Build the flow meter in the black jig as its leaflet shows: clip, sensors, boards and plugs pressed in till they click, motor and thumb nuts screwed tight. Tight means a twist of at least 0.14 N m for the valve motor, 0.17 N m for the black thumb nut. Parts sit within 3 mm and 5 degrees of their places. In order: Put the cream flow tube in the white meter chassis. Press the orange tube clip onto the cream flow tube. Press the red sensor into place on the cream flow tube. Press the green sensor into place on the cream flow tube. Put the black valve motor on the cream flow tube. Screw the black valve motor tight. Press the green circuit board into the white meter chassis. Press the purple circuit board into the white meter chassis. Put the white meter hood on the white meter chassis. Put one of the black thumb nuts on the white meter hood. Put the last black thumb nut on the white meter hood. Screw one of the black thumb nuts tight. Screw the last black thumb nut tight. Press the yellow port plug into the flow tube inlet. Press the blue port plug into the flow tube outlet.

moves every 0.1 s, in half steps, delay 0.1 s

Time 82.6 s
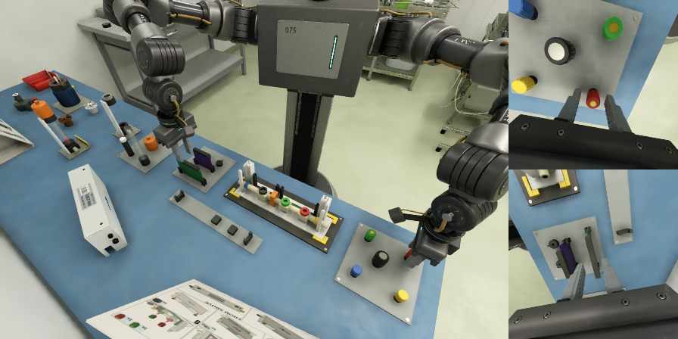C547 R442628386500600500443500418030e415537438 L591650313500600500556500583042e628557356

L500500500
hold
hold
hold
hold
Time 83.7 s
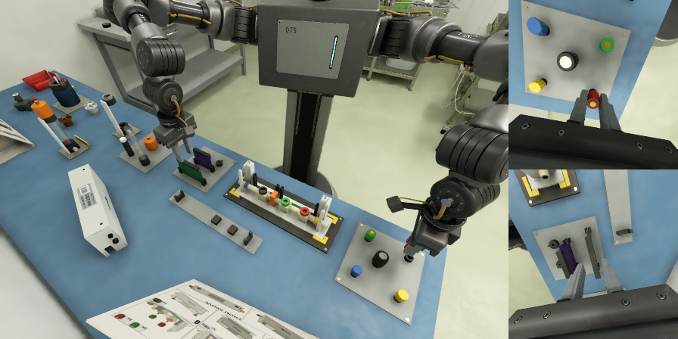C547 R442628386500600500443500418030e415537437 L584638316500600500556500583020e625549357

L409438542e440442508
L408444544e435446510
L405444545e434454512
L405448547e428452516
L402450548e425456518
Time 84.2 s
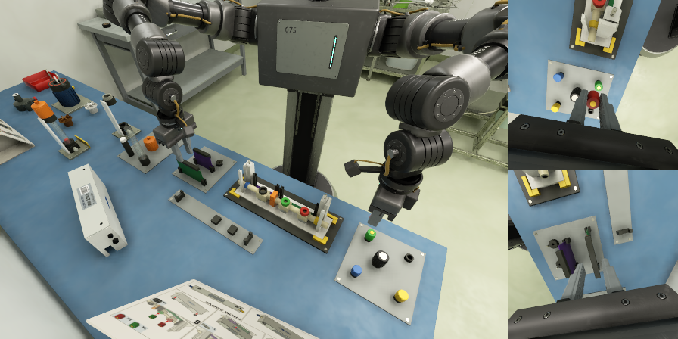C547 R442628386500600500443500418030e415537437 L560623327500600500556500583020e609535359

L402452548e422464520
L402458548e420466525
L408474544e422472526
L418500539e429492518
L440540529
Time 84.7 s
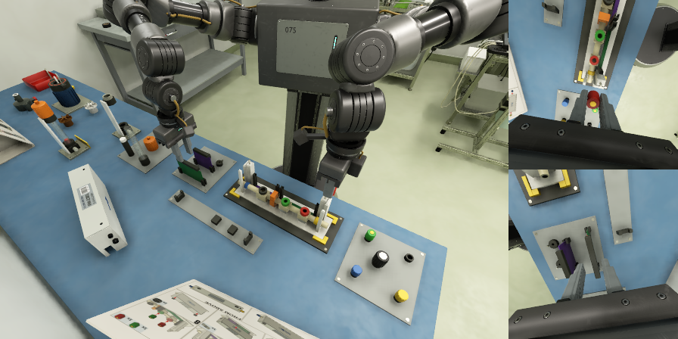C547 R441628386500600500443500418030e415537437 L536613339500600500556500583020e589528365

L465576516
L487592505
L497584501
L500550500
L499518502
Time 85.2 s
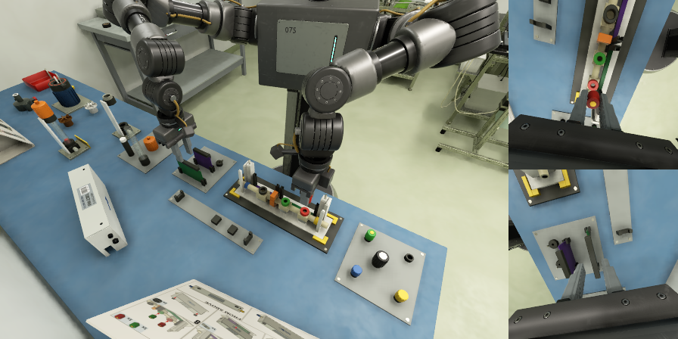C547 R442628386500600500443500418030e415537437 L529632342500600501556499583020e584540361

hold
hold
hold
hold
hold
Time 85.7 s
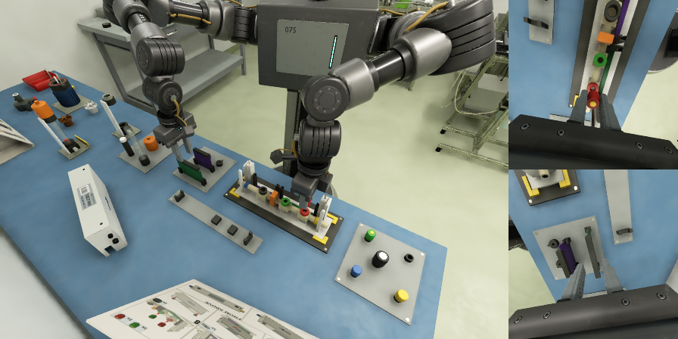C547 R442628386500600500443500418030e415537438 L529632342500600500556500583020e584540361

L501500498
hold
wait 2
L499512502
L499522502
L499526502
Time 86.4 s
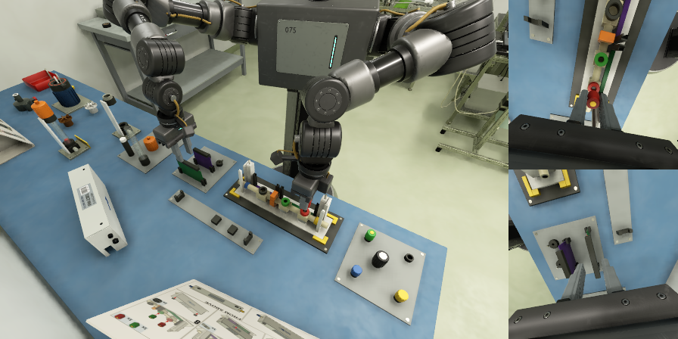C547 R442628386500600500443500418030e415537437 L529634342500600500556500583020e583542361

L500522500
L500518500
L500518500
L500518500
L500518500
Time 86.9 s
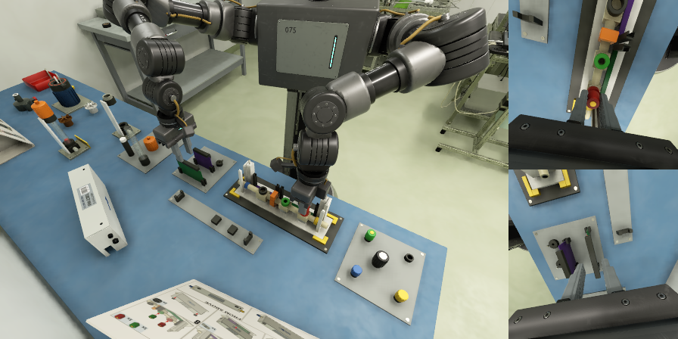C547 R442628386500600500443500418030e415537437 L529639342500600500556500583020e583546360

L500512500
hold
L500502500
L500496500
L500494500
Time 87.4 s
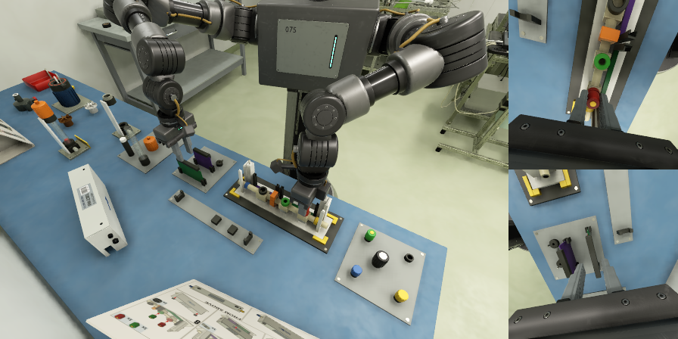C547 R442628386500600500443500418030e415537437 L529640342500600500556500583020e583546360

hold
L501494503
hold
hold
hold
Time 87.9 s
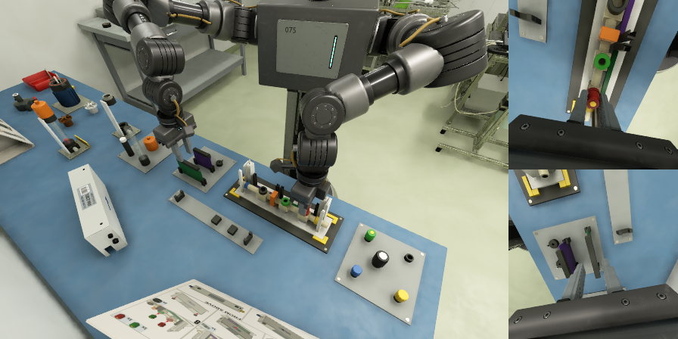C547 R441628386500600500443500418030e415537438 L529639342500600500556500583020e583545360

L499500502
L499502502500500500515
L500502500500500500514
hold
hold
L500494500
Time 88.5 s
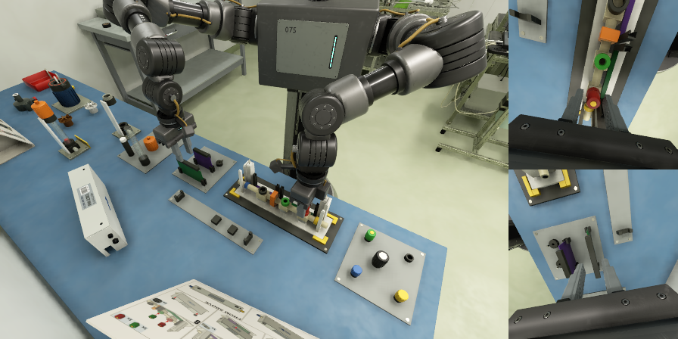C547 R442628386500600500443500418030e415537437 L529640342500600500556500583034e583546360

L502464501
L502426501
L510398498
L518394494
L533418488
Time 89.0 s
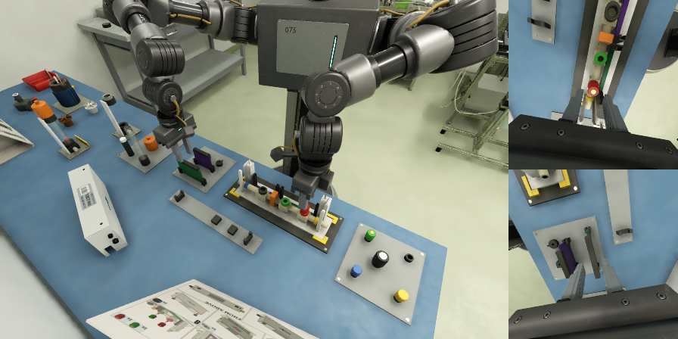C547 R441628386500600500443500418030e415537437 L530624342500600500556500583034e586534363

L551456482500500500503
L572502474
L586532467500500500508e570510484
L595550464e575522482
L598554463e577528482
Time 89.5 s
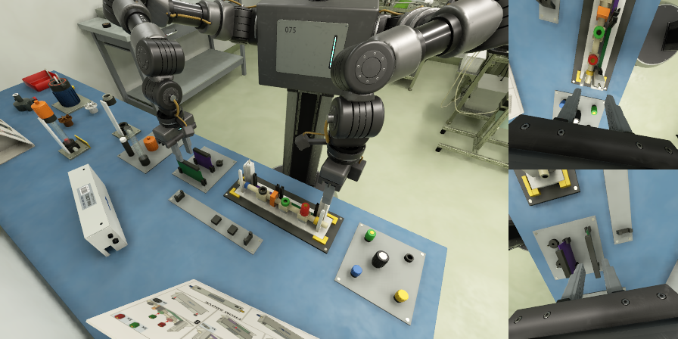C547 R442628386500600500443500418030e415537437 L546620336500600500557500583042e602533361

L597560465e574538483
L592566467e566538487
L574568474
L553562481
L528540490
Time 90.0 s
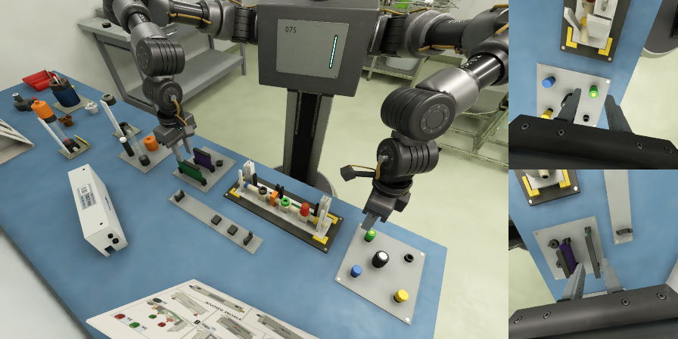C547 R442628386500600500443500418030e415537437 L568636328500600500557500583042e617543357

L510514496500500500500
hold
L499498502
hold
hold
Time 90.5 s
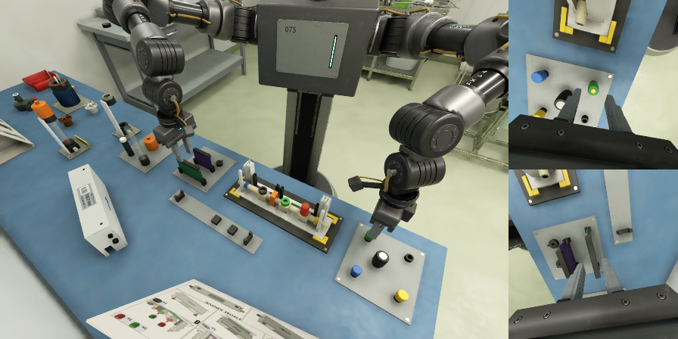C547 R442628386500600500443500418030e415537437 L571640327500600500557500582042e618544357

L500520500
L500542500
L502554501e498548488
L500546500e502546490
L500528500
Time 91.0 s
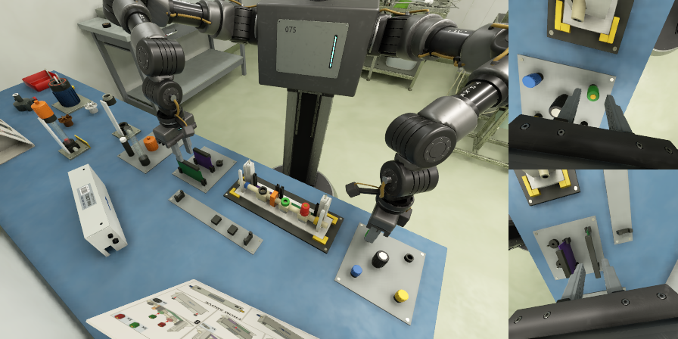C547 R442628386500600500443500418030e415537437 L571648327500600500557500582042e618552355

L500510500
hold
L499498502500500500468
hold
L500500500
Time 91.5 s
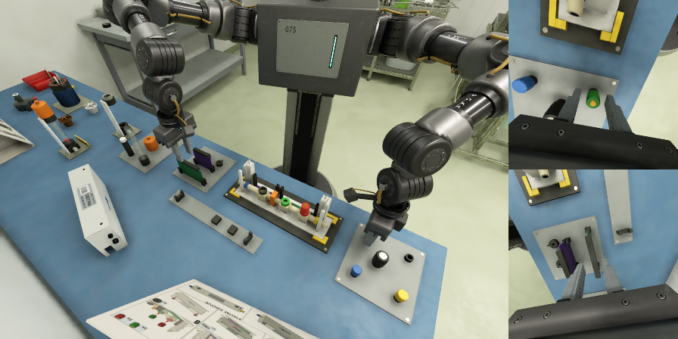C547 R442628386500600500443500418030e415537437 L571650327500600500557500582042e618553355

hold
hold
hold
L500494500
L497462501
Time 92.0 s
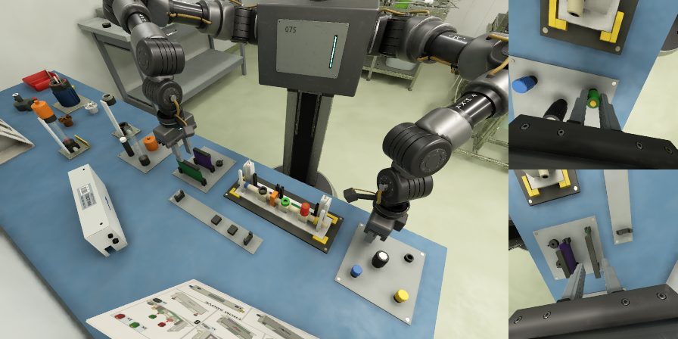C547 R442628386500600500443500418030e415537437 L571650327500600500557500582020e618553355

L495426502
L484400508
L472392514
L454396522e468434519
L436410528e451440518
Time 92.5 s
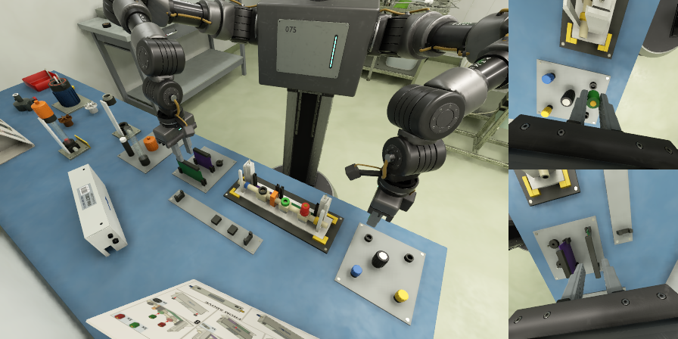C547 R442628386500600500443500418030e415537437 L565627329500600500557501582020e616539358

L417430537e431442521
L404450542e420452521
L396474547e412472517
L393490548
L391506548
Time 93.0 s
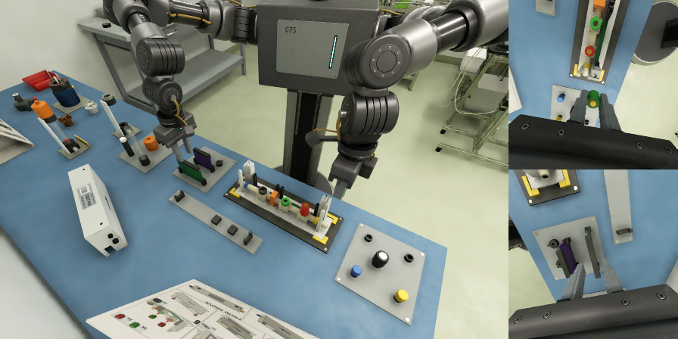C547 R441628387500600500443500418030e415537437 L541616340500600500557500582020e596529363

L394518547
L402538541
L415554538
L443568526
L470570514e467542497
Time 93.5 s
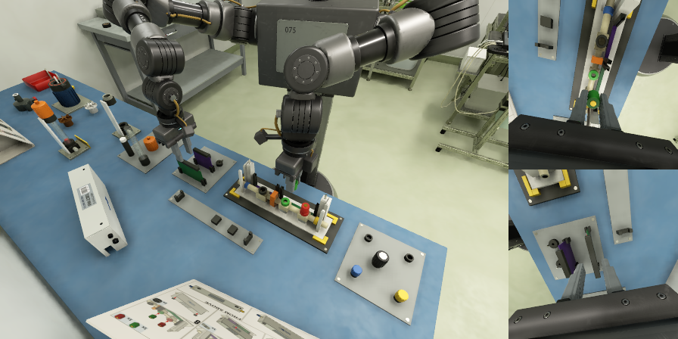C547 R441628386500600500443500418030e415537437 L518626350501600500557500582020e575538365

L492548503
hold
hold
hold
hold
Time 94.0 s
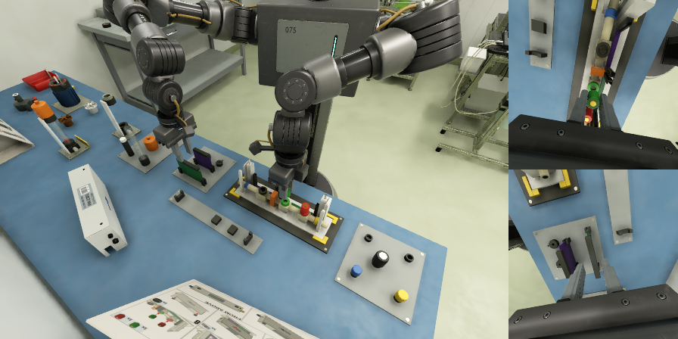C547 R442628386500600500443500418030e415537437 L517632351500600500557500582020e573541364

L500512500
L502524501
L502528501
L500522500
L500518500
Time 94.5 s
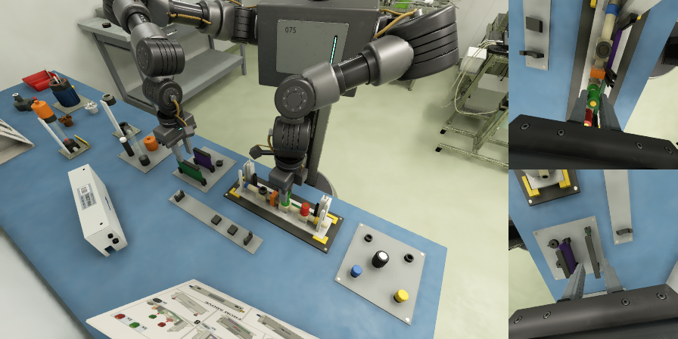C547 R442628386500600500443500418030e415537437 L517637351500600500557500582020e573545363

L500518500
L500518500
L502518501
L502514501
L502510501
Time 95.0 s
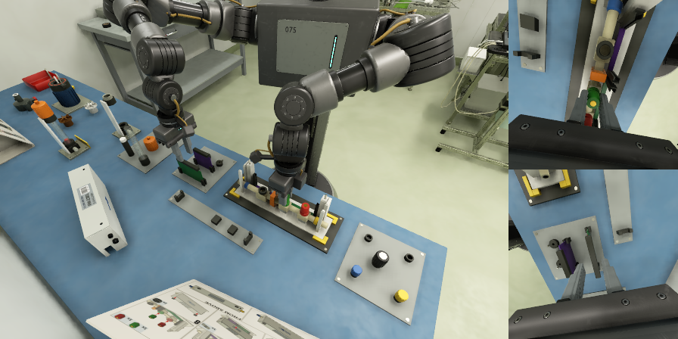C547 R442628387500600500443500418030e415537437 L517640351500600500557501583020e573547363

L500504500
L500496500
L502494501
hold
hold
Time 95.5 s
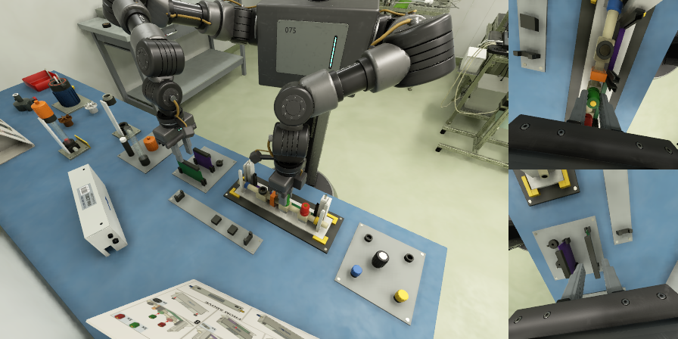C547 R441628386500600500443500418030e415537437 L517639350500600500557500582020e573547363

hold
hold
L500498500
L500502500500500500515
L500502500500500500514
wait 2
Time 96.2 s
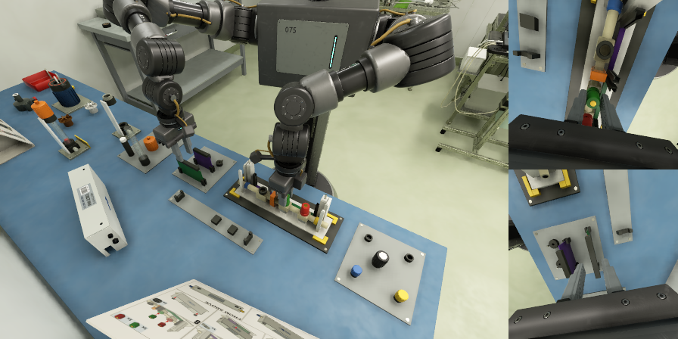C547 R442628386500600500443500418030e415537437 L517640350500600500556500583034e572547363

R500502500 L500494500
R498518504 L502462501
R500538506 L504428500500498500500
R500548506 L516408487500490500500
R498544504500500500470 L535410473500480500503e536442508
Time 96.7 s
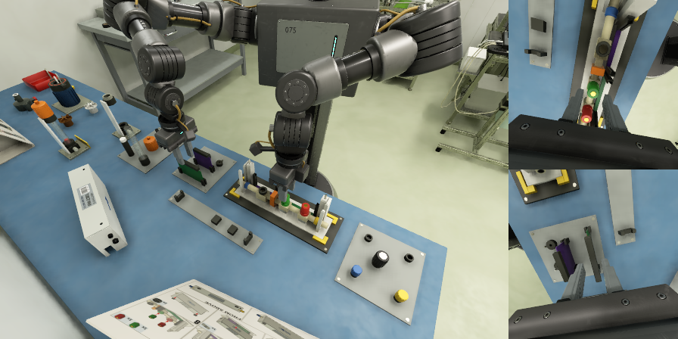C547 R441635387500600500443500418030e414541436 L518628350500600500554500584034e575539364

R500526500 L561436454500466500500e555458497
L582466439500456500500e566474488
L594490431500450500500e569486486
L597500428500448500505e570498484
L596508427500446500500e566512482
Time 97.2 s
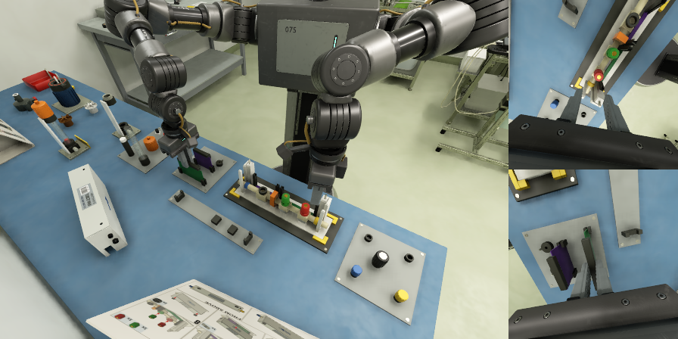C547 R442638387500600500443500418011e414543436 L538619335500600500520500598042e591533362

L596512427500446500506e562518482
L595518429500448500500
L593526433500450500500
L591538434500450500500
L582552439500454500500
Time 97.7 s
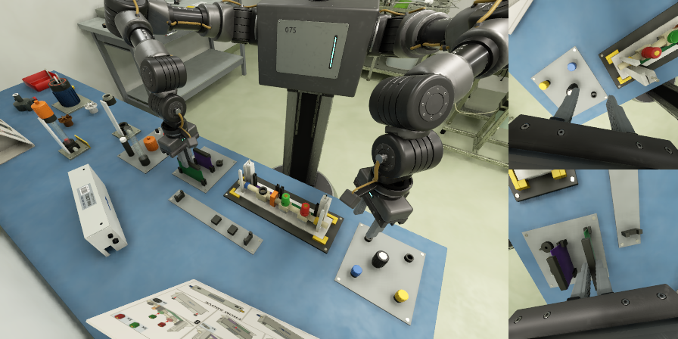C547 R441638387500600500443500418011e414543436 L562625317500600500473500596048e606540358

L558564455498466499500
L536568472499480497500
L516546487499490497500
hold
hold
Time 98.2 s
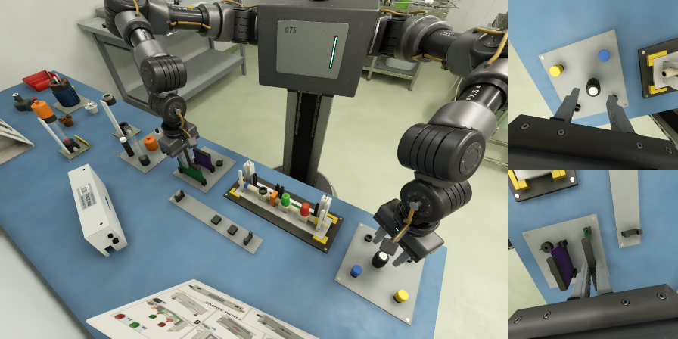C547 R441638387500600500443500418011e414543436 L571637310501600500456500590048e609549355

hold
hold
R500470500 L500522500
R500440500 L500542500
R500424500 L501552503e498526495
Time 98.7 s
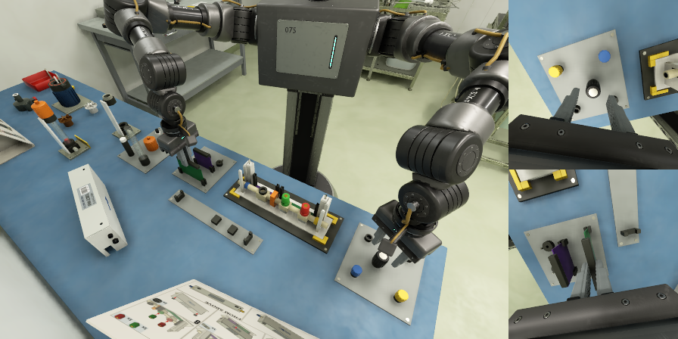C547 R441632387500600500443500418011e414540437 L571641310501600500457500590048e609552355

R499434502 L502546501499500502500
R499458502 L499530502
R500484500
hold
L500498500500500500475
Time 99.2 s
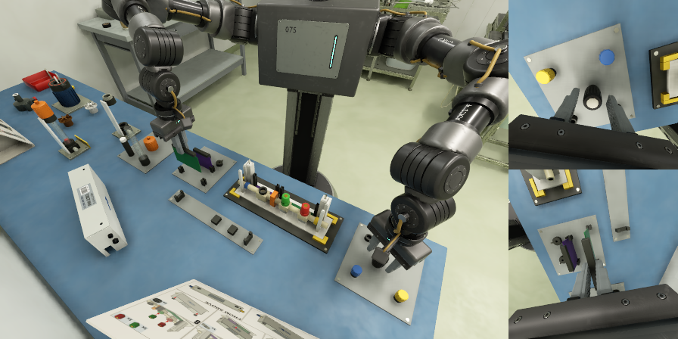C547 R441623387500600500443500418011e415534439 L571648310500600500457500590048e609555354

hold
hold
hold
hold
L500500500500500500493
L500500500500500500504
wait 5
L497466503
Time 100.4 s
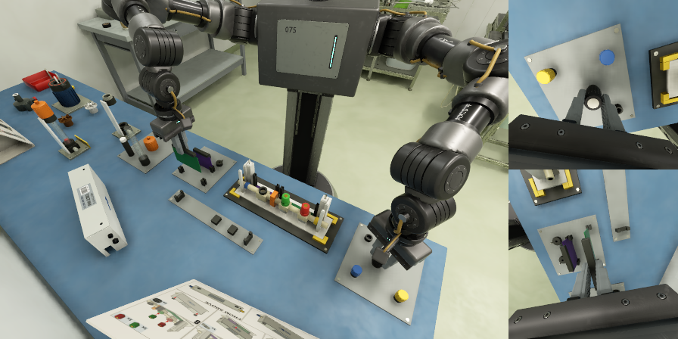C547 R441623387500600500443500418011e415535439 L571648310500600500457500590028e609555354

L491432507
L478406517
L466404529
L449412539
L435428546e466446518
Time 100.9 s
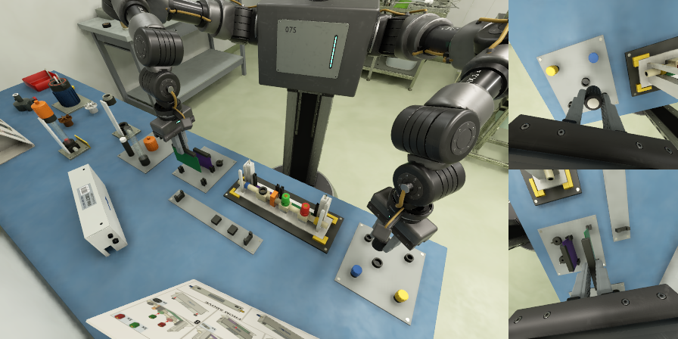C547 R441623387500600500443500418011e415535439 L564627315500600499457500590028e607543357

R500500500 L425444555e457446521
L418458561e450454520
L414470566e448474515
L411480567e444482515
L412490565e438480519
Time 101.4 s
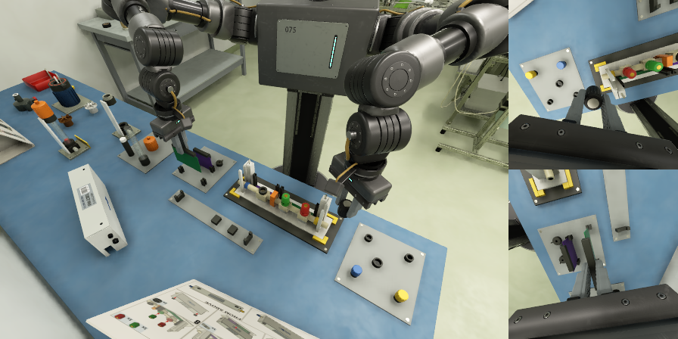C547 R441623387500600500443500418011e415535439 L543617331500600500457500590028e595533361

L412496565e432484522
L411502567e433494520
L410506569
L411510567
L412512565
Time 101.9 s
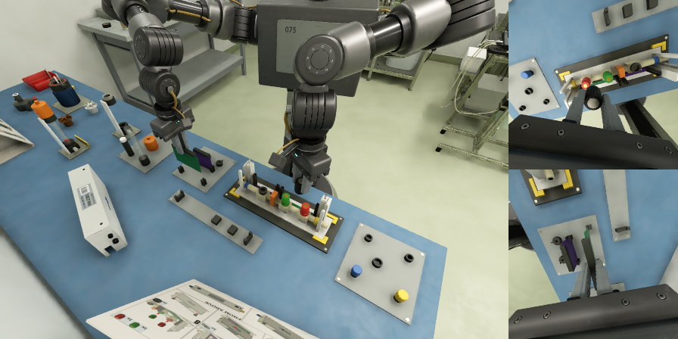C547 R441623387500600500443500418011e415535439 L520618347500600500457500590028e577532367

L412522565
L418530561
L437542547e441526523
L459548531e458530513
L481532514
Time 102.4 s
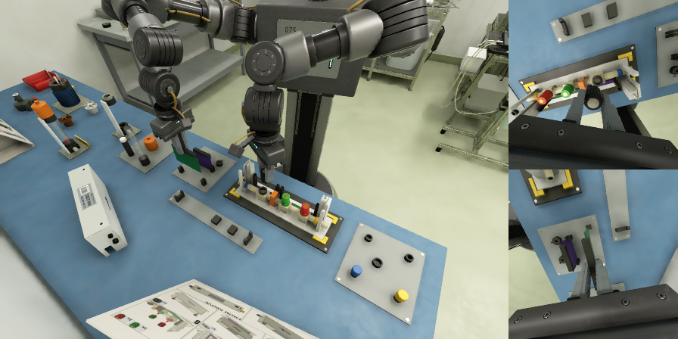C547 R441623387500600500443500418011e415535439 L502627361501600500457500590028e560539372

L496512505
hold
hold
hold
L500512500
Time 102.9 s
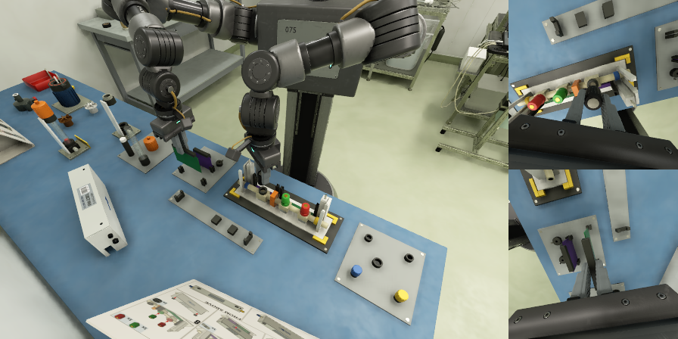C547 R441623387500600500443500418011e415535439 L501628361500600500457500590028e559540372

L503526499
L503530499
L502526501
L500522500
L500520500
